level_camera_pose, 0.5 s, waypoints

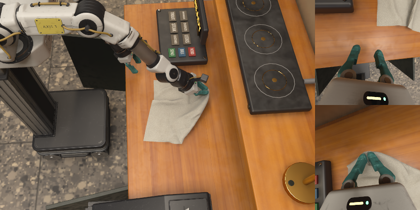R 175 1036 581, 74 67 3, 4 0 -100, 1. L -90 1053 707, 41 91 -10, -24 0 -97, 34. Camera 2013, 0 89 45, 100 0 0
R544759395574567503504500400001 L477763427541591490476500403034

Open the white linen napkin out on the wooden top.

R547765395574567502503499400040
